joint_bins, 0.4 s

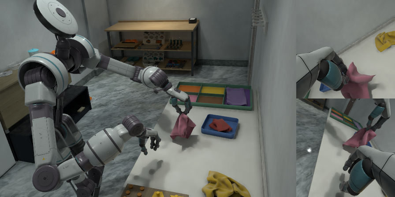R joints 30 41 -24 121 -122 76 163, 543 -155 110, 0 0 -100, 53 85 0, 37, tips 21 29 153, 30 87 155, 5 87 155. L joints 65 35 -55 114 27 -87 55, 703 71 215, 9 0 -100, -99 6 -9, 0, tips 22 -54 150, 29 -73 154, 6 -72 153. Torso joints 531. Base. Camera 842 -1306 1024, -21 87 -45, 98 20 -7

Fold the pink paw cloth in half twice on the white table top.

128 128 128 128 128 128 128 80 128 128 128 128 128 128 128 128 128 140 132 134 130 139 127 120 0 128 128 128 128 128 128 128 128 128 127 128 128 128
